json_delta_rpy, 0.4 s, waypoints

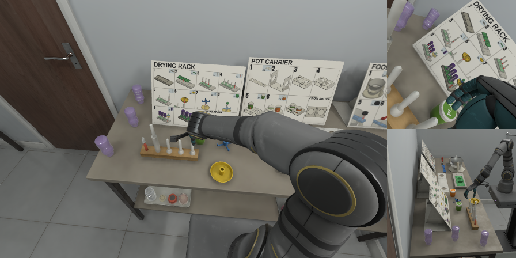R 429 204 137, 0 0 -100, 99 17 0, 43, tips 13 11 105, 18 67 105, 4 67 105. Base. Head 5 50. Camera 16 166 679, 64 6 -77, 9 -100 0

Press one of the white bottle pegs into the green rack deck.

{"arm": {"position": {"x": -1.9, "y": 0.8, "z": -9.3}, "thumb": {"thumb_x": 0.0, "thumb_y": -0.4, "thumb_z": -0.2}, "index": {"index_x": 0.0, "index_y": 0.2, "index_z": 0.0}, "middle": {"middle_x": 0.0, "middle_y": -0.2, "middle_z": 0.0}}, "base": {"forward": 0.2, "left": 0.1, "turn_left": 0.0}, "head": {"pan": 0.0, "tilt": 0.1}}
